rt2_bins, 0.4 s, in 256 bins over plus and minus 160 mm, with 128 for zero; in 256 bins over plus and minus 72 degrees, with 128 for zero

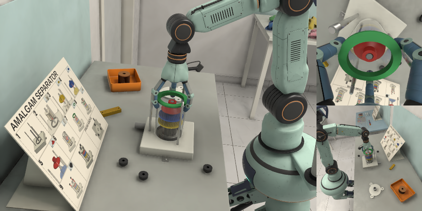R 375 53 164, 0 0 -100, 13 99 0, 95, tips 0 -56 146, 47 28 146, -47 29 146. Base. Camera 487 968 685, -6 -86 -51, -100 3 7

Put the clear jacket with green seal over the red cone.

0 128 128 131 128 128 128 41 128 103 129 158 144 130 99 144 130 128 128 128
